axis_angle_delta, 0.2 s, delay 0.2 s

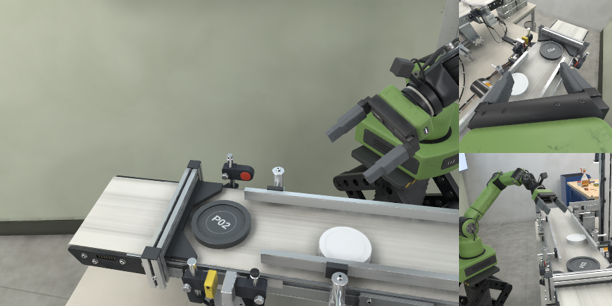R 214 -475 159, -18 -84 -50, -98 11 16, 94. Camera 614 -922 618, -70 38 -61, 52 85 -7

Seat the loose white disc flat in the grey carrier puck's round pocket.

position: 2.9 -2.2 -2.8; rotation: 0.34 -0.20 0.92 18.2
